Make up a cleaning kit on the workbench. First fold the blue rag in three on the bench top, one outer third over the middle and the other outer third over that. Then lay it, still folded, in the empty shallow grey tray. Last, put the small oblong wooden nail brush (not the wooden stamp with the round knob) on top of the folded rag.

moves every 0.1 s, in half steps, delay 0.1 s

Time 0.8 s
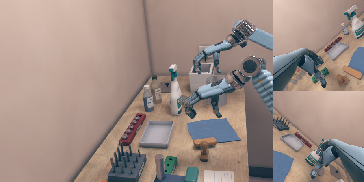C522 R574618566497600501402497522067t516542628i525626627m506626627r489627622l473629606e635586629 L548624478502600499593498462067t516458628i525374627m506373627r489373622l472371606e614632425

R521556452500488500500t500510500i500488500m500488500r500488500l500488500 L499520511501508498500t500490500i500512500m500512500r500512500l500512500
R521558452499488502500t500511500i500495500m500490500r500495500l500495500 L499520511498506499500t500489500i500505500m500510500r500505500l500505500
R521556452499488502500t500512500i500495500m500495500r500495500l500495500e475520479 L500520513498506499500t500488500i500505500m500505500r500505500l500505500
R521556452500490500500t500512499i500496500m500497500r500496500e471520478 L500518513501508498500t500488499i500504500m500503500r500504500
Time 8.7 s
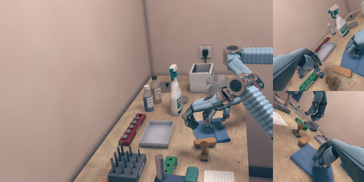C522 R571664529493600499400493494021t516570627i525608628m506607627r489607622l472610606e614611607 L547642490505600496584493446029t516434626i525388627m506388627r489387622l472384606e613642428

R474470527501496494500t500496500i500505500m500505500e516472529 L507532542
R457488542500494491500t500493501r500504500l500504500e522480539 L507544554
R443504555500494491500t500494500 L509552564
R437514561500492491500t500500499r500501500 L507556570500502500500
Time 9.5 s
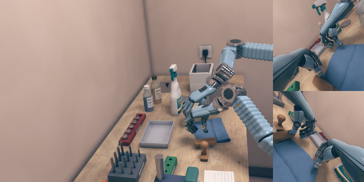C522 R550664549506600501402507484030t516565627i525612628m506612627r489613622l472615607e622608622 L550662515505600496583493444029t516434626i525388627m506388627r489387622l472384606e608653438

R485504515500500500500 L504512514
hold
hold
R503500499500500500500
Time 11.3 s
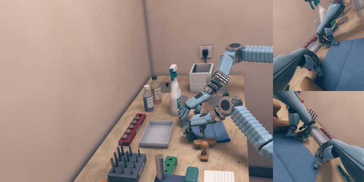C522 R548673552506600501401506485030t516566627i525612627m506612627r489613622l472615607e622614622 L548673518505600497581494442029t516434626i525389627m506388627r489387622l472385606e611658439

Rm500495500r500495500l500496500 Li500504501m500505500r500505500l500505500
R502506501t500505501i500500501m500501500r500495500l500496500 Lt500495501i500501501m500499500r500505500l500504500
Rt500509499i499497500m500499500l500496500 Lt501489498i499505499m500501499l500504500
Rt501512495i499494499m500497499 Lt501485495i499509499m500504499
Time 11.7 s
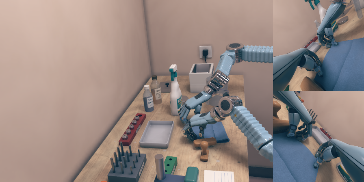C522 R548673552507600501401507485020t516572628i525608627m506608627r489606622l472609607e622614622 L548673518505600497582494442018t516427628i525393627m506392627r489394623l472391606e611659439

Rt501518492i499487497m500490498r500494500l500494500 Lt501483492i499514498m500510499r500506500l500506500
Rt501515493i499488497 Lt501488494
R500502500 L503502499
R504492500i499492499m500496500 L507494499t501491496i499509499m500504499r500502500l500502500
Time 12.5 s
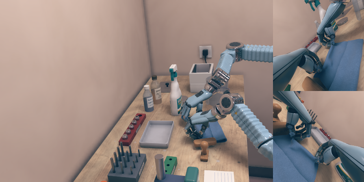C522 R550669552507600501401507485000t517584623i525601626m506601626r489599622l472602607e623611623 L550669518505600496581493442000t517415624i525400626m507399627r489402622l472399606e609656439

R507478499e504478502 L507478499
R504488500 L504486500
hold
hold
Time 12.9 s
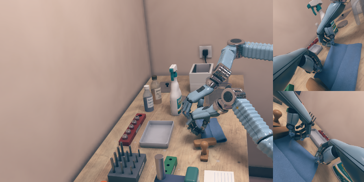C522 R551665552507600501401507485000t517585624i525601626m507601627r489598622l473601607e623608624 L551665518505600496581493442000t516415624i524400626m507399627r489403622l472400606e608654439

hold
R521494500 L521496500
R540490497 L539492499e511506492
R552492496 L549492497
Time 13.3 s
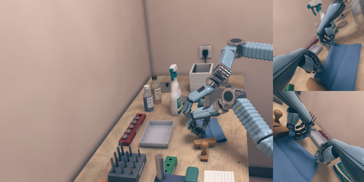C522 R554665552507600501401507485000t517585624i525601626m507601627r489598622l473601607e624607625 L554665518506600496581493442000t516415624i524400626m507399627r489403622l472400606e610655438

R556500498 L554498497
R556508498 L553508499
R553516499 L548516499499502497500
R539522499 L535522498497502496500
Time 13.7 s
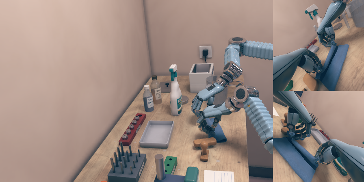C522 R566665551506600501401506485000t517585624i525601626m507601627r489598622l473601607e627608629 L565665517505600496581494442000t516415624i524400626m507399627r489403622l472400606e614657435

R523522499 L523522499496500495500
R510516499t500504498i499494499m500498499r500502500l500502500 L512514499t501495498i500505499m500502499r500497500l500498500
Rt500494501i500501500m500503500r500507500l500506500 Lt500506501i500498500m500497500r500493500l500493500
Rt500487503i500506501m500506501r500509500l500509500 L500500500t500511502i500493501m500494501r500490500l500490500
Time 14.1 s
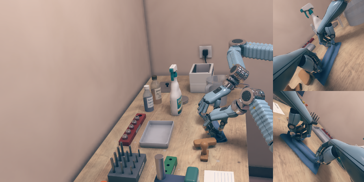C522 R571669551507600501401507485001t517584624i525601627m507601627r489599622l473602607e627610629 L570669517507600494581491442000t517416624i525400627m507399627r489401623l472399606e615657434

Rt500487503i500507501m500506501r500507500 Lt500513502i500492501m500494501
Lt500510501
Rt500497500i500501500 Lt500505501
Lt500501500
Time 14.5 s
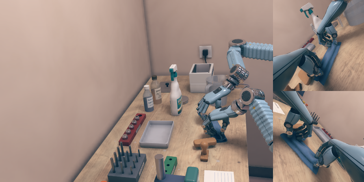C522 R571669551507600501401507485020t517571627i525608628m507607627r489608622l473610607e627610629 L570669517508600494581490442020t516429626i525393628m507393628r489393622l472390606e615657435

hold
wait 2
R507484499t499500502i500503500m500503500r500503500l500503500e501482498 L506484501499500497500t499501502i500497500m500497500r500496500l500496500
R513466500t500497500 L511468501497500494500t500502501
R515458501 L513460500495500493500
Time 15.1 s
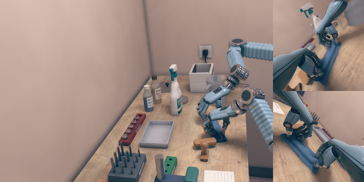C522 R571666551507600501401507485022t516570628i525609627m507609627r489609622l473612607e628607629 L570667517509599494581489442023t516430627i525391628m507391628r489390622l472388606e612655435

R513456500500502500500t500491500i500505500m500505500r500505500l500505500 L512460502495500493500t500503499i500498500m500497500r500498500l500498500
R510450503t499481501i500516500m500516500r500515500l500517500 L509470505496498495500t500516501i500486500m500486500r500486500l501487500
R507442508500504500500t500489500i500515500m500515500r500515500 L507480508496494498500t500523500i500475500m500481502r500483501l501475500e476470507
R501428514500506500500t501493499 L505490516500492500500t500528498i500471500m500476501r500477500l501474501e481472506
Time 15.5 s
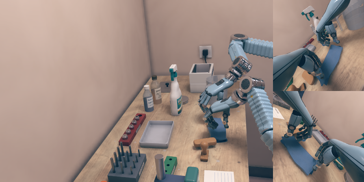C522 R574656552507600501401507487049t515555629i525620628m507620628r489620623l473625607e630600630 L573659517513599490581484444044t516441628i525381628m507381628r489380623l472377607e605648438

R498414520502508501500r500504500l500502499 L500498521502490501500t500520498i500481499m500479499r500483499e481480510
R496410520502510501500 L497500521501488503500r500486499e479484514
R496408520499510502500 L499500522502488505500r500492499l500496499e480484516
R497408521499510502500 L501500523503488504500r500496500e479486518
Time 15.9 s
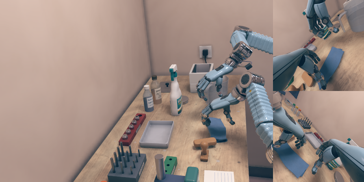C522 R573637556506600501400506493058t516552628i525626627m507626627r489627623l473630606e635589631 L573658522512599492586485451091t516465627i525357627m507357628r489358623l473356607e601644441

R497408521502510501500 L499502522503488504500e479490523
R496408520502510501500 L497502521502488505500e478504531
R496408520501510503500 L501500523501488503500e475512541
R494414528501514503500 L501502532503484504500e471502550
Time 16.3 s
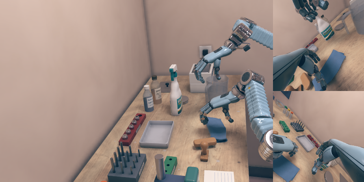C522 R573616561505600500400505501058t516552628i525626627m507626627r489627623l473630606e639579629 L572659527510599494591489460092t516465627i525357627m507357627r489356622l473352606e596644448

R493424537501518503500 L498502542503480506500e464486558
R491452545501522503500 L498502549502474508500e456474569
R491478550500524504500 L498504554502472508500e454460580
R490494552502524505500 L499504556502472508500e454434577
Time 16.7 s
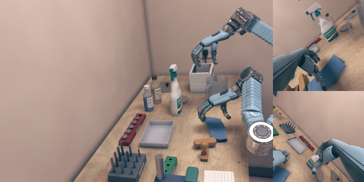C522 R571603569503600500401503516058t516552628i525626627m507626627r489627623l473630606e643575629 L572660537506600498597494476092t516465627i525357627m507357627r489356622l473352606e586638463

R491500545503522504500 L497502551502474508500e459412571
R495500534501516503500 L499500536502480505500e474424556
R497498521501510503500 L499500522503488504500e488450535
R499500511502506501500 L501500512501494503500e493474517
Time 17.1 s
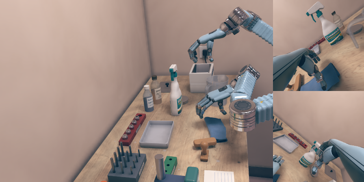C522 R569602579500600500405500530058t516552628i525626627m507626627r489627623l473630606e644575630 L571660547501600500600499494092t516465627i525357627m507357627r489356622l473352606e580623476

hold
hold
hold
hold
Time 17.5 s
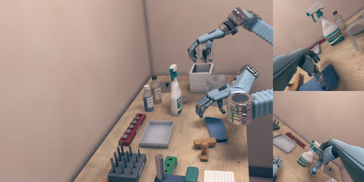C522 R569603579500600500405500532058t516552628i525626627m507626627r489627623l473630606e644575630 L571661548500600500600500496092t516465627i525357627m507357627r489356622l473352606e580622477

hold
L505512498500502500500t500501500i500499500m500499500r500499500e499494493
L511526497500506500500e502486492
L511530497e500484491
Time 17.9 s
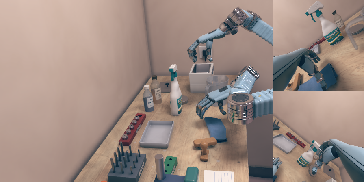C522 R569602579500600501405500532058t516552628i525626627m507626627r489627623l473630606e644575630 L572664547500600500600500494094t516466627i525356627m507356627r489355623l473352606e580621476

L510530499501504498500e500486496
L506530501e500486500
L503528499e499486502
L501524498e501498503
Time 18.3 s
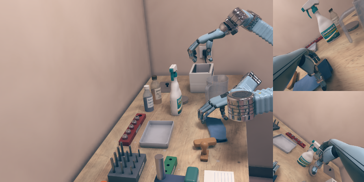C522 R569602579500600501405500532058t516552628i525626627m507626627r489627623l473630606e644575630 L573670547500600500600500492094t516466627i525356627m507356627r489355622l473352606e580617476

L501522498e501508503
L500514500
hold
hold
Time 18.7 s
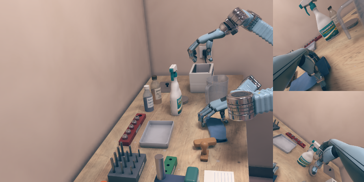C522 R569602579500600501405500532058t516552628i525626627m507626627r489627623l473630606e644575630 L573673547500600500600500492094t516466627i525356627m507356627r489355622l473352606e580619476

L502500501500500500500t500495500i500506500m500506500r500506500l500506500
Lt500489501i500512500m500512500r500512500l500512500
Lt500488501i500512500m500512500r500512500l500511500
L501500498t500488500i500512500m500512500r500512500l500511499
Lt500488500i500512500m500512500r500512500l500511500
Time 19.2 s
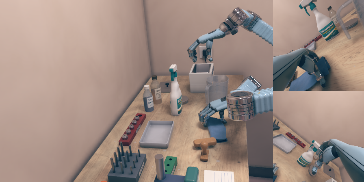C522 R569602579500600501405500532058t516552628i525626627m507626627r489627623l473630606e644575630 L573673547500600500600500492071t516455628i525368627m507368627r489367622l473365607e580619476

Lt500488499i500512500m500512500r500512500l500511500
Lt500488499i500512500m500512500r500512500l500512500
Lt500488499i500512500m500512500r500512500l500511500
L500500500t500494500i500505500m500502500r500506500l500505500
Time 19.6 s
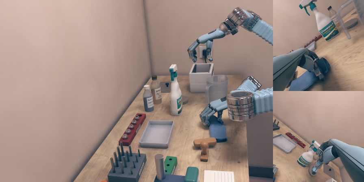C522 R569602579500600501405500532058t516552628i525626627m507626627r489627623l473630606e644575630 L573673547500600500600500492039t516438627i525383627m507383627r489383622l473381606e580619476

Lt501487498i499509499m500504499r500505500l500505500
Lt501481496i499512498m500506498r500505500l500505500
Lt501485497m500508499r500506500l500506500
Lt500494499i500505500r500506500l500505500
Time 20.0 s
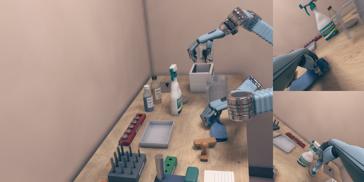C522 R569602579500600501405500532058t516552628i525626627m507626627r489627623l473630606e644575630 L573673547500600500600500492015t517423625i524394626m507390626r489391622l473388606e580619476

Lt500500501i500503501m500503501r500505500l500504500
Lt499501502i500502501l500503500
Lt499502501i500501500l500502500
Lt500498498i500505500m500505500r500506500l500506500
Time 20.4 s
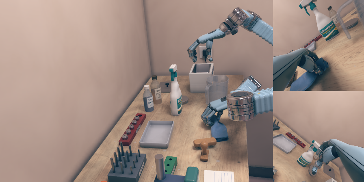C522 R569602579500600501405500532058t516552628i525626627m507626627r489627623l473630606e644575630 L573673547500600500600500492014t517424627i524395627m507393627r489396623l473393606e580619476

L500498500t500498498i500504500
L501482498t500499498
L501464498t500499499i500501500m500501500e500458500
L499450497t500499500e502438496
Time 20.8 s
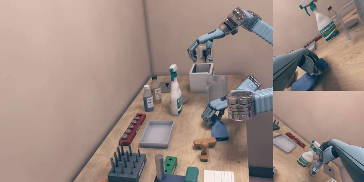C522 R569603579500600501405500532058t516552628i525626627m507626627r489627623l473630606e644575630 L573671547500600500600500492012t517426626i524397627m507397627r489401623l473399606e580614476

L500444496e507430495
L500442491r500501500e511430488
L499442488l500501500
L501440482
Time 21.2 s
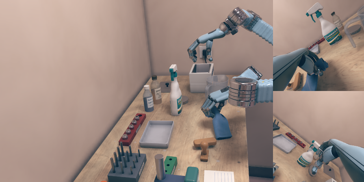C522 R569602579500600501405500532058t516552628i525626627m507626627r489627623l473630606e644574630 L573658545500600500600500492013t517426627i525397627m507396627r489401623l473399606e582601473

L499438477
L496438473
L497442471
L499454477
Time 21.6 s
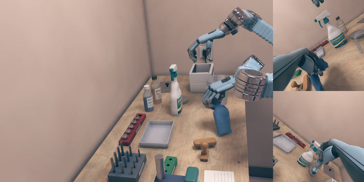C522 R569602579500600500405500532058t516552628i525626627m507626627r489627623l473630606e644574630 L573645540500600500600500492013t517426627i525397627m507396627r489401623l473400606e586593464

L500468484
L499484493
hold
L500498500
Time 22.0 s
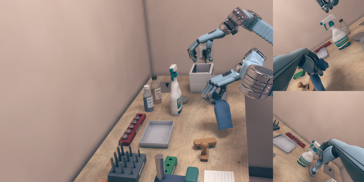C522 R569602579500600500405500532058t516552628i525626627m507626627r489627623l473630606e644574630 L573639537500600500600500492013t517426627i525397627m507396627r489401623l473400606e588591462

hold
hold
hold
hold
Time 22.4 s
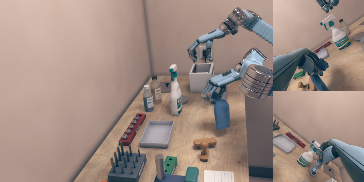C522 R569602579500600501405500532058t516552628i525626627m507626627r489627623l473630606e644574630 L573639537500600500600500492013t517426627i525397627m507396627r489401623l473400606e588591462

hold
hold
hold
hold
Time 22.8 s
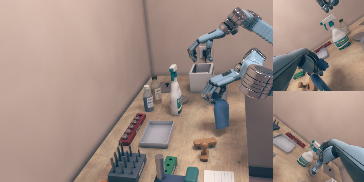C522 R569602579500600501405500532058t516552628i525626627m507626627r489627623l473630606e644574630 L573639537500600500600500492013t517426627i525397627m507396627r489401623l473400606e588591462

hold
hold
hold
hold
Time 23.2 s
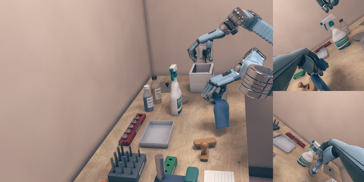C522 R569602579500600501405500532058t516552628i525626627m507626627r489627623l473630606e644574630 L573639537500600500600500492013t517426627i525397627m507396627r489401623l473400606e588591462

hold
hold
L479496500500502500500
L453494502500504500500e509502480
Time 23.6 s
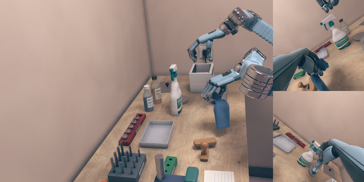C522 R569602579500600501405500532058t516552628i525626627m507626627r489627623l473630606e644574630 L572639537500600500600500491013t517426627i525397627m507396627r489401623l473400606e588591461

L435490503500504500500e509502480
R500498500 L423488504502506501500e507510479
L416488504501508503500e505510482
L414490503501508503500e502508492
